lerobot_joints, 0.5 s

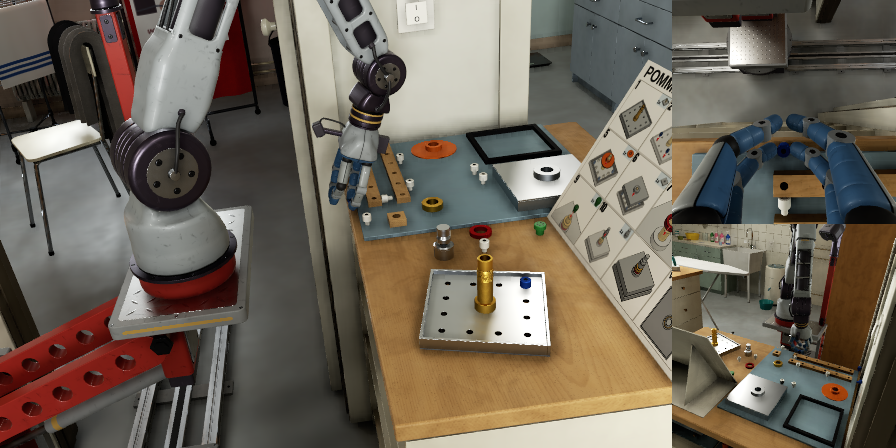R joints -26 25 131 12 44 -74, 562 177 31, -35 -1 -94, -1 100 0, 3, tips 18 -9 146, 18 11 147, -18 14 147, -18 -16 147. Torso joints 403. Base. Camera 519 -952 600, 2 87 -48, 99 -8 -11
{"j1.pos": -26.1, "j2.pos": 24.6, "j3.pos": 130.7, "j4.pos": 12.2, "j5.pos": 43.8, "j6.pos": -74.5, "grip.pos": 3, "thumb_x.pos": 18.4, "thumb_y.pos": -8.8, "thumb_z.pos": 146.4, "index_x.pos": 18.4, "index_y.pos": 10.5, "index_z.pos": 146.7, "middle_x.pos": -18.4, "middle_y.pos": 14.2, "middle_z.pos": 147.1, "ring_x.pos": -18.4, "ring_y.pos": -15.9, "ring_z.pos": 146.7, "t1.pos": 402.9, "forward.pos": 0.0, "left.pos": 0.0, "turn_left.pos": 0.0}

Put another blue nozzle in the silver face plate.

{"j1.pos": -25.1, "j2.pos": 22.3, "j3.pos": 130.3, "j4.pos": 11.0, "j5.pos": 46.7, "j6.pos": -74.5, "grip.pos": 0, "thumb_x.pos": 18.4, "thumb_y.pos": -1.9, "thumb_z.pos": 144.3, "index_x.pos": 18.4, "index_y.pos": 0.4, "index_z.pos": 143.7, "middle_x.pos": -18.4, "middle_y.pos": 5.1, "middle_z.pos": 143.9, "ring_x.pos": -18.4, "ring_y.pos": -8.0, "ring_z.pos": 144.1, "t1.pos": 402.9, "forward.pos": 0.0, "left.pos": 0.1, "turn_left.pos": 0.0}
